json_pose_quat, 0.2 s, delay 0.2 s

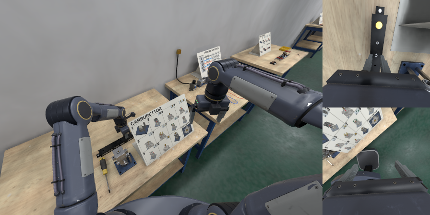R 391 -214 369, 0 0 -100, 0 -100 0, 110. L 552 207 55, 0 0 -100, -84 -55 0, 22. Base. Camera 56 -5 771, 72 -4 -69, -6 -100 0
{"right": {"position": [0.391, -0.214, 0.369], "rotation": [0.000, -1.000, 0.001, 0.001], "gripper": 0.110}, "left": {"position": [0.552, 0.207, 0.055], "rotation": [0.001, 0.880, -0.475, 0.002], "gripper": 0.022}, "base": [0.000, 0.000, 0.000]}

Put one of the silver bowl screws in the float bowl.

{"right": {"rotation": [0.000, -1.000, 0.001, 0.000]}, "left": {"position": [0.552, 0.207, 0.038]}}
